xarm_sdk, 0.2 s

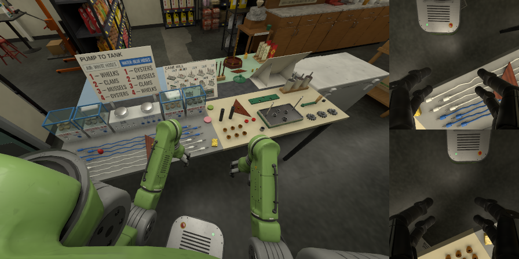R 392 -161 1000, 1 1 -100, 0 100 1, 72, tips 19 -44 147, 18 44 147, -18 44 146, -18 -44 146. L 387 167 1001, 0 0 -100, 0 100 0, 80, tips 18 48 146, 18 -48 146, -18 -48 147, -18 48 147. Base. Camera 118 -1 1657, 58 15 -80, 24 -97 -1
right.set_servo_cartesian([391.7, -161.5, 1000.4, 179.6, 0.3, -179.8])
right.set_gripper_position(486)
right.move_thumb(18.8, -44.2, 146.8)
right.move_index(18.4, 43.8, 147.0)
right.move_middle(-18.4, 44.0, 146.3)
right.move_ring(-18.4, -43.6, 146.1)
left.set_servo_cartesian([387.4, 166.9, 1001.4, -180.0, -0.1, -179.8])
left.set_gripper_position(539)
left.move_thumb(18.2, 48.2, 146.5)
left.move_index(18.4, -47.8, 146.4)
left.move_middle(-18.4, -47.9, 146.8)
left.move_ring(-18.4, 48.0, 146.8)
base.move(0.0, 0.0, 0.0)

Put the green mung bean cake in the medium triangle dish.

right.set_servo_cartesian([390.5, -158.0, 1001.4, 179.8, 0.4, -179.8])
right.move_thumb(18.8, -44.7, 146.8)
right.move_index(18.4, 44.2, 147.0)
right.move_middle(-18.4, 44.3, 146.3)
right.move_ring(-18.4, -43.9, 146.1)
left.set_servo_cartesian([386.0, 170.3, 1001.1, -179.8, 0.0, -179.8])
left.set_gripper_position(540)
left.move_thumb(18.2, 47.7, 146.5)
left.move_index(18.4, -47.7, 146.4)
left.move_middle(-18.4, -47.6, 146.8)
left.move_ring(-18.4, 47.9, 146.8)
base.move(44.9, -43.0, 5.4)
